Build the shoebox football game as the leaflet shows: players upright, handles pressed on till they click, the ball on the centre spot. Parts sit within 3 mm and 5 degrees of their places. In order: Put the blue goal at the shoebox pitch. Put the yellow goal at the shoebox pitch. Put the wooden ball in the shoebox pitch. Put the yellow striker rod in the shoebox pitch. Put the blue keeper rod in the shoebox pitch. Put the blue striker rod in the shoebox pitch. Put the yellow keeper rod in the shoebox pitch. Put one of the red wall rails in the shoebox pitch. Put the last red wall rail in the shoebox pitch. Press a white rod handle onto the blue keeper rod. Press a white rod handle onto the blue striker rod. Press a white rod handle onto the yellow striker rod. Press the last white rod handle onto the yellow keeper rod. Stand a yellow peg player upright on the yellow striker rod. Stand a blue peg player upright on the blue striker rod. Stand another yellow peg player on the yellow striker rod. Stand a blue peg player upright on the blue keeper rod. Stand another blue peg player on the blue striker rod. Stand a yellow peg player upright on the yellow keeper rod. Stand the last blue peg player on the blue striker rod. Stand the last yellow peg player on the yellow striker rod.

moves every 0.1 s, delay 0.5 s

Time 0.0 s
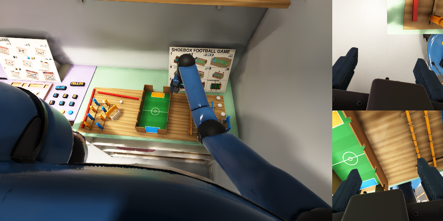C561 R520676372500600500596500473094e539626295 L345687333500600500596500473094e411639288

hold
B502502503
B508507510
B516514519
B522520528
B526525533
B529527536
B528526535
B525523532
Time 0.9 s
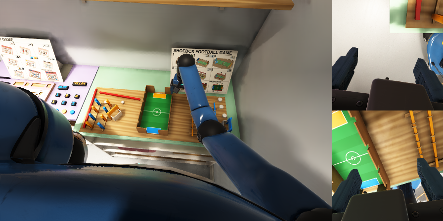C561 R520676373500600500596500473094e539626295 L345686334500600500596500473094e410639289

B520518526
B513512518
L502497497 B505505508
hold
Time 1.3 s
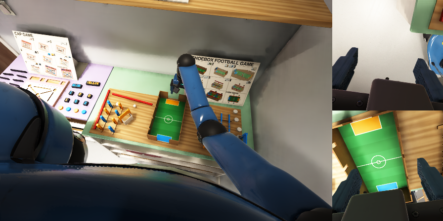C562 R520676371500600500596500473094e542626291 L345687332500600500596500473094e413639286

hold
hold
hold
hold
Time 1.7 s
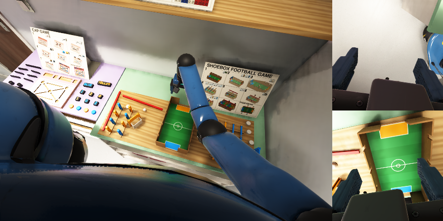C562 R521676371500600500596500473094e540626293 L345687332500600500596500473094e412639287

R499500501
hold
hold
hold
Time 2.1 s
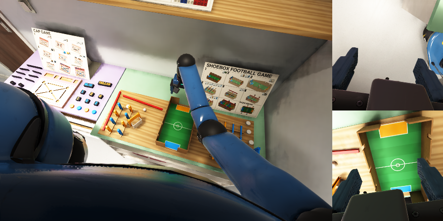C561 R520676372500600500596500473094e539626295 L345686333500600500596500473094e410639289

R508501493500500500460
R516504486500500500460
R527508477500500500460
R537509469500500500460
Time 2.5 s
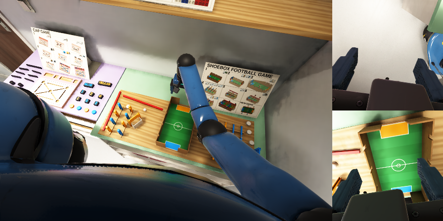C561 R520676372500600500596500473094e540626294 L345687333500600500596500473094e411639288

R542510464500501500460
R543511463500501500472
R543511463
R543511463
